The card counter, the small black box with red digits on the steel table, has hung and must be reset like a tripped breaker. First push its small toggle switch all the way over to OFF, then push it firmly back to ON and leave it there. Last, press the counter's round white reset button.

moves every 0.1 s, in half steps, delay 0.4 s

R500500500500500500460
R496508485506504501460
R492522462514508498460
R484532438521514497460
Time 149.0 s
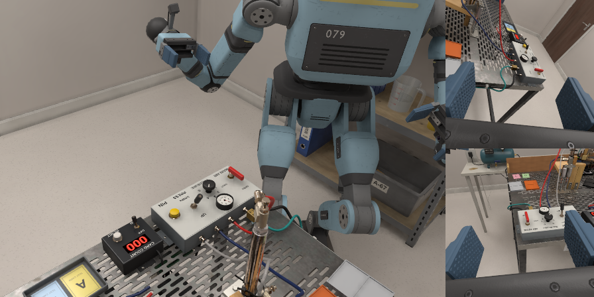C537 R489608492557511419420484442094e501671592 L618611421407509465464466587094e700677497

R477536420528518498460
R474536409530520497460
R471532405529522496478
R469528404529524496500
R465526404529524496500
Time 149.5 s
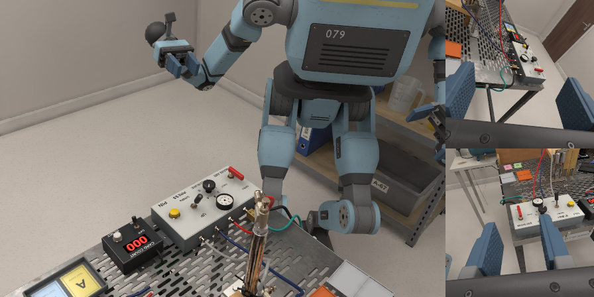C537 R486613482551521417416492446033e495669591 L618611421407509465464466587094e700677497

R464524406528526498500
R464522406528528498500
R462522405527528500500
R459522406527530500500
R460522409524530501500e449452414
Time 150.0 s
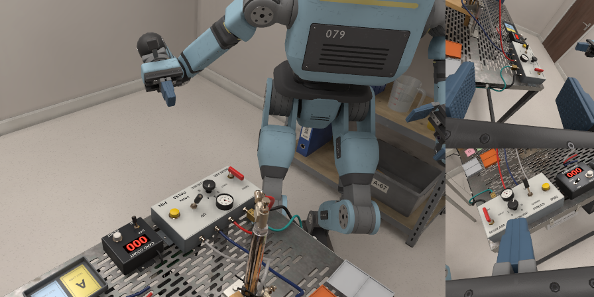C537 R477622455535543417407509465000e472659579 L618611421407509465464466587094e700677497

R460524409523530503500e458452410
R459528411524530505500e465452409
R459530411523530507500e477462406
R460534418521530508500e493478405
R463536426522528511500e505490409
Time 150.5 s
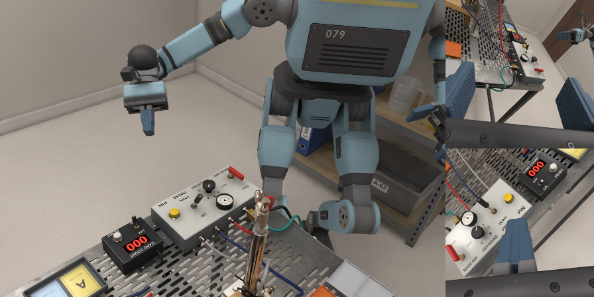C537 R466629427511565425401514497000e451642552 L618611421407509465464466587094e700676497

R470534438519524512500
R477530451515520510500
R486522471510512507500
hold
hold
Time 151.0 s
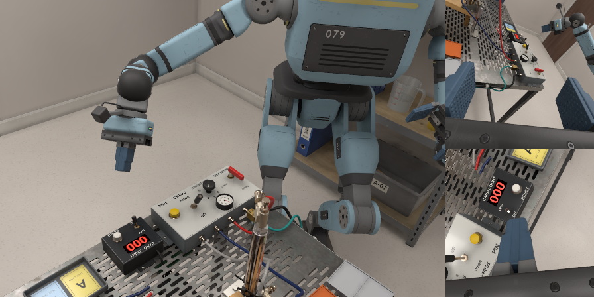C537 R455639406487579440403504525000e449637527 L618611420407509465464466587094e700677497

R500498500
hold
R502508496500502500500
R511536487500510500500
R519564480500516500500
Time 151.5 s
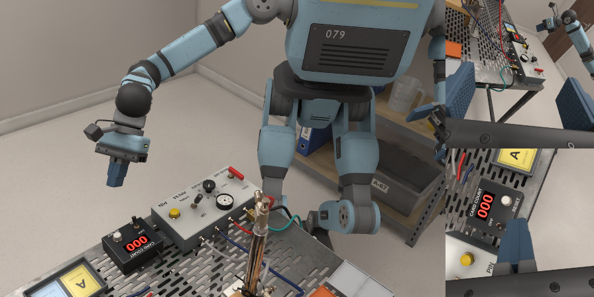C537 R453641402482581444405500530000e451637522 L618611421407509465464466587094e700677497

R518576482500518500500
R512568490500516500500
R510548494500510500500
R513528491
R515510487
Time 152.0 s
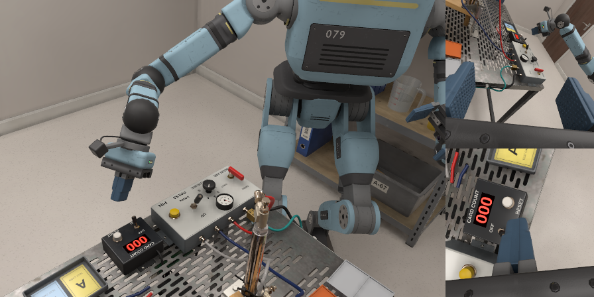C537 R456651399477581446408500538000e454641520 L618611421407509465464466587094e700677497

R513498487
R512498486
R511500487
R509502491
R508502493
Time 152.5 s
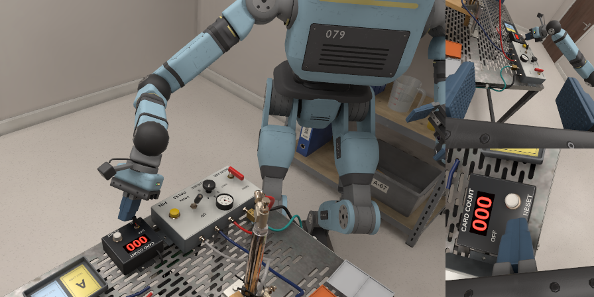C537 R459660396474581447410500544000e459646517 L618611421407509465464466587094e700677497

hold
hold
R501498498
R496490503
R493478505
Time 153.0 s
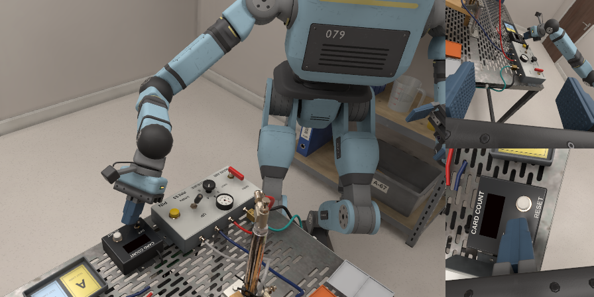C537 R461660394474581448410499544000e461647514 L618611421407509465464466587094e700677497

R504468500
R519468489
R536480477
R545496473e528512465
R535514479
R519530489
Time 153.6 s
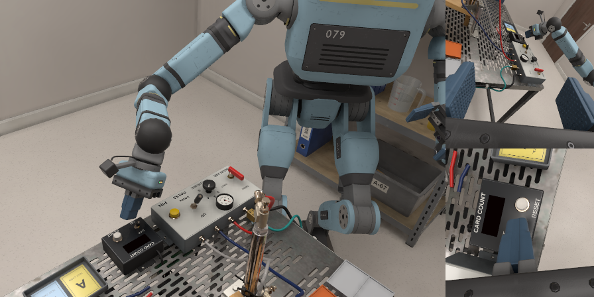C537 R462655394474581447410500544000e460645512 L618611421407509465464466587094e700677497

R500532500
R489528508
R485514513
R486500515
R487496513
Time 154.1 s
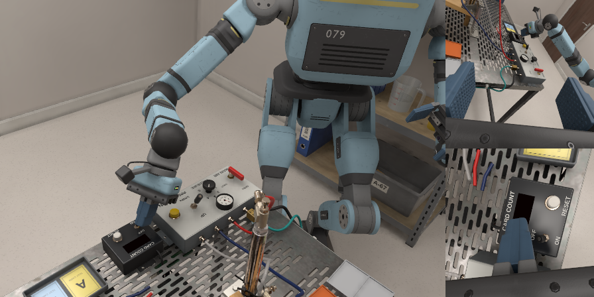C537 R470657389474581448410500544000e465648508 L618611421407509465464466587094e700677497

R488500512
R491502509
R491502509
hold
hold
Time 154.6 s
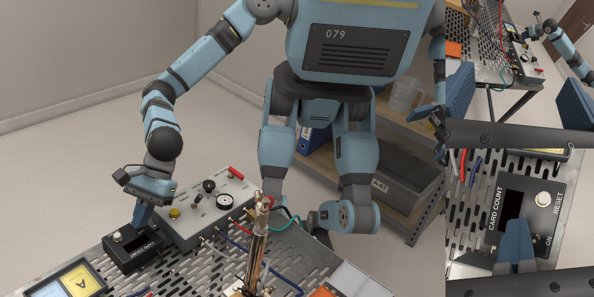C537 R467660392474581447410500544000e463648512 L618611421407509465464466587094e700677497

hold
R504494496
R512486488
R504474487
R487470485
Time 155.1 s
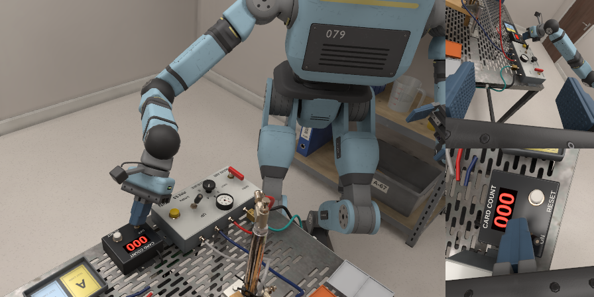C537 R465660393475581447410500544000e462648514 L618611421407509465464466587094e700677497

R466476479
R452490472
R450506471
R461518476
R478524487
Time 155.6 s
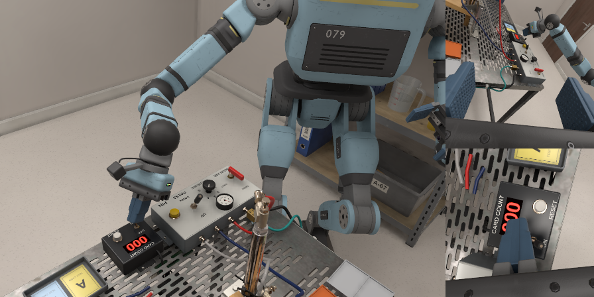C537 R463654389474581448410500544000e462645508 L618611421407509465464466587094e700677497

R493524496
R498518499
R500510500
R500506500
R500506500
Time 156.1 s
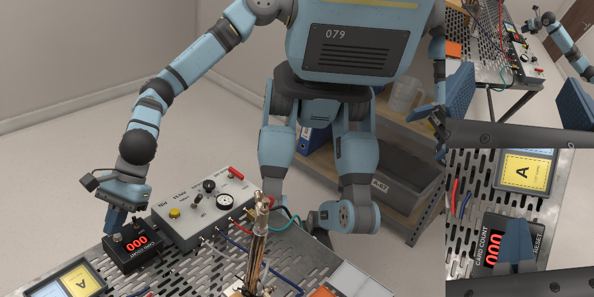C537 R454658384474581448410500544000e462643505 L618611421407509465464466587094e700677497

hold
R500506500
R500506500
R500506500
hold
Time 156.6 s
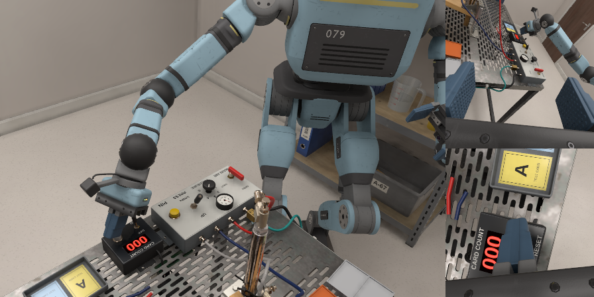C537 R454660384474581447410500544000e463644506 L618611421407509465464466587094e700676497

hold
R500482500e502500496
R501454503500500500540
R505426512496500503540
R513410524494500504540
R517406533492500503540
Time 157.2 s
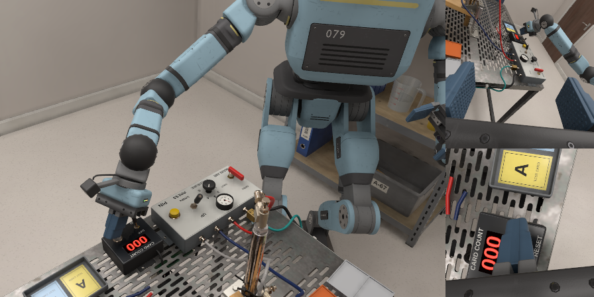C537 R454660384474581447410500544000e463644506 L618611421407509465464466587094e700677497

R517412537492500503540
R515428537494500504540e483488516
R513448529496500503532
R508474515
hold
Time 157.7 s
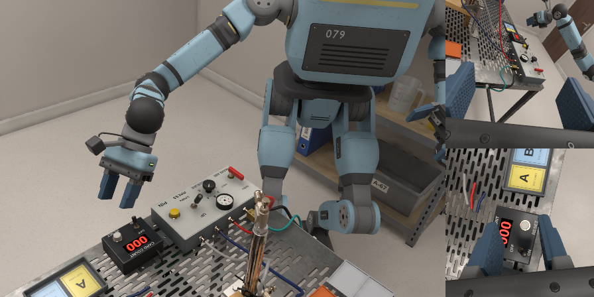C537 R457639390472578443410500544052e459640508 L618611421407509465464466587094e700677497

hold
hold
R500500500
hold
hold
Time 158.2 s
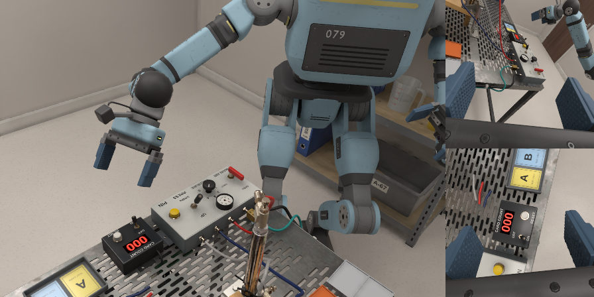C537 R460629395471576442410499544094e456638510 L618611421407509465464466587094e700677497

hold
hold
hold
hold
hold
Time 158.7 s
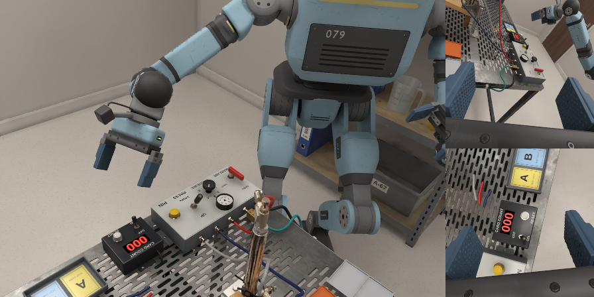C537 R460629395471576442410499544094e456638510 L618611421407509465464466587094e700677497

hold
hold
hold
hold
hold
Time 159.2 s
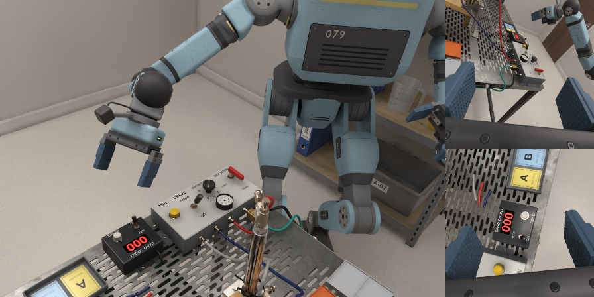C537 R460629395471576442410499544094e456638510 L618611421407509465464466587094e700677497

done
